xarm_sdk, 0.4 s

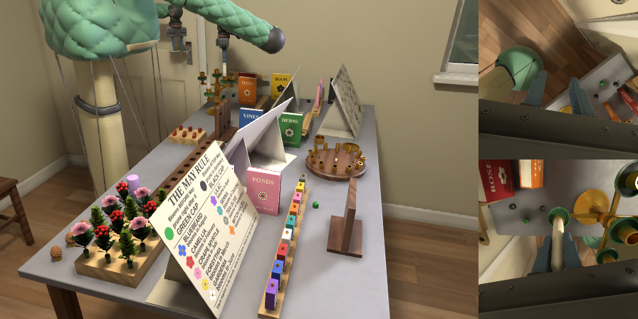R 611 -46 267, 0 0 -100, -71 -71 0, 17. L 525 283 292, 0 0 -100, 89 -45 1, 36. Base. Camera -763 -1639 750, 60 64 -47, 73 -68 0
right.set_servo_cartesian([611.0, -45.9, 267.3, 179.8, -0.1, -45.1])
right.set_gripper_position(128)
left.set_servo_cartesian([525.2, 282.5, 291.9, 179.7, 0.1, 63.0])
left.set_gripper_position(277)
base.move(0.0, 0.0, 0.0)

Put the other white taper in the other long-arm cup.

right.set_servo_cartesian([610.1, -46.9, 253.9, 180.1, 0.1, -45.1])
right.set_gripper_position(64)
left.set_servo_cartesian([525.3, 282.7, 291.8, 179.7, 0.1, 63.0])
